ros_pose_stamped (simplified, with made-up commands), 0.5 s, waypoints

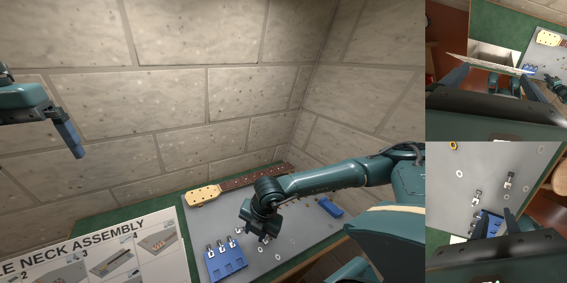R 278 -248 105, 0 1 -100, -82 -57 -1, 34. L 414 184 448, 0 0 -100, 0 -100 0, 110. Base. Head -22 32. Camera 112 -34 608, 79 -32 -53, -37 -93 0
right_pose: {position: {x: 0.2783, y: -0.2483, z: 0.1051}, orientation: {x: -0.887, y: 0.461, z: 0.001, w: 0.006}}
right_gripper: {position: 0.0338}
left_pose: {position: {x: 0.4138, y: 0.1839, z: 0.4481}, orientation: {x: 1.000, y: 0.000, z: 0.000, w: 0.000}}
left_gripper: {position: 0.1100}
base: {forward: 0.0000, left: 0.0000, turn_left: 0.000}
head: {pan: -0.383, tilt: 0.560}

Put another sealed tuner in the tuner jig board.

right_pose: {position: {x: 0.2680, y: -0.2995, z: 0.0765}, orientation: {x: -0.758, y: 0.652, z: 0.003, w: 0.009}}
left_pose: {position: {x: 0.4143, y: 0.1839, z: 0.4478}, orientation: {x: 1.000, y: 0.000, z: 0.000, w: 0.000}}
base: {forward: 0.0000, left: 0.0001, turn_left: 0.000}
